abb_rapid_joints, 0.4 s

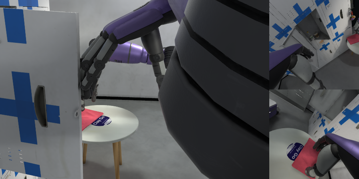R joints 66 50 -30 61 91 -85 -71, 868 -649 488, 0 0 -100, 40 92 0, 110, tips 26 14 218, 36 150 220, 7 150 219, -22 152 213, -48 154 191. L joints 113 17 -74 121 -115 109 -85, 662 3 815, 0 0 -100, -100 0 0, 168, tips 26 18 216, 37 -182 218, 7 -183 219, -22 -184 213, -49 -181 180. Torso joints 130. Camera 681 562 1010, -6 -94 -33, -100 5 6
T_ROB_R: MoveAbsJ [66.1,50.3,-30.5,61.0,90.7,-84.5,-71.5], vmax, fine, tool0;
T_ROB_R: g_MoveTo 110.0;
T_ROB_R: Set_thumb [26.1,14.0,217.6];
T_ROB_R: Set_index [36.5,150.3,219.6];
T_ROB_R: Set_middle [6.7,150.1,219.2];
T_ROB_R: Set_ring [-21.6,151.5,212.6];
T_ROB_R: Set_little [-48.2,154.3,190.7];
T_ROB_L: MoveAbsJ [112.9,17.5,-73.8,121.0,-115.5,109.4,-85.5], vmax, fine, tool0;
T_ROB_L: g_MoveTo 168.0;
T_ROB_L: Set_thumb [26.2,18.5,216.2];
T_ROB_L: Set_index [36.9,-182.4,218.3];
T_ROB_L: Set_middle [6.9,-182.9,219.2];
T_ROB_L: Set_ring [-21.9,-184.0,212.8];
T_ROB_L: Set_little [-49.1,-180.7,180.1];
Set_torso [130.0];

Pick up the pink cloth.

T_ROB_R: MoveAbsJ [66.0,47.6,-32.3,57.1,90.1,-81.7,-74.1], vmax, fine, tool0;
T_ROB_R: g_MoveTo 110.5;
T_ROB_R: Set_thumb [26.3,14.2,217.6];
T_ROB_R: Set_index [36.5,150.0,219.6];
T_ROB_R: Set_middle [7.2,149.7,219.2];
T_ROB_R: Set_ring [-21.6,151.3,212.6];
T_ROB_R: Set_little [-48.2,154.4,190.7];
T_ROB_L: MoveAbsJ [112.9,17.5,-73.8,121.0,-115.4,109.5,-85.5], vmax, fine, tool0;
